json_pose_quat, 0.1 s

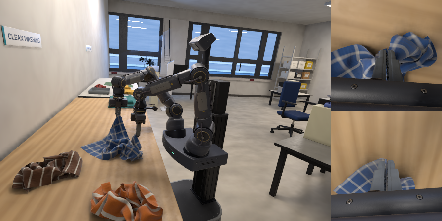R 495 -140 927, 3 -1 -100, -99 16 -3, 3. L 425 91 903, 3 0 -100, 11 99 1, 2. Base. Camera 692 1012 1318, -40 -87 -28, -91 40 7
{"right": {"position": [0.495, -0.140, 0.927], "rotation": [0.009, -0.647, 0.763, -0.012], "gripper": 0.003}, "left": {"position": [0.425, 0.091, 0.903], "rotation": [0.016, 0.056, 0.998, 0.002], "gripper": 0.002}, "base": [0.000, 0.000, 0.000]}

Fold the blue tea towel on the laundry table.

{"right": {"position": [0.490, -0.142, 0.941], "rotation": [0.015, -0.653, 0.756, -0.026], "gripper": 0.001}, "left": {"position": [0.424, 0.097, 0.920], "rotation": [0.029, 0.127, 0.992, 0.005], "gripper": 0.000}}
